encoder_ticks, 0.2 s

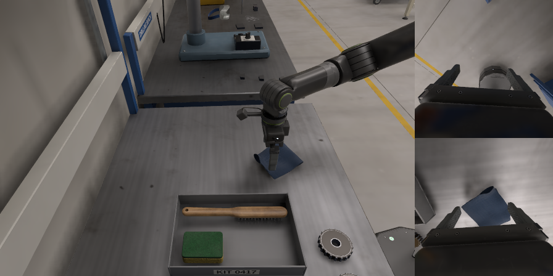R joints 16 50 67 47 -92 32, 461 -583 952, -3 -1 -100, -71 -70 2, 110. L joints 44 9 54 10 -97 5, 641 234 950, 0 0 -100, 0 -100 0, 110. Torso joints 879. Camera 1010 -242 1547, -50 -57 -65, -72 69 -5
2232,2618,2816,2587,1001,2417,110,2546,2145,2663,2164,948,2109,110,879

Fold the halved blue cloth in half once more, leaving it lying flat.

2235,2618,2812,2587,1006,2318,110,2546,2145,2663,2164,948,2109,110,879
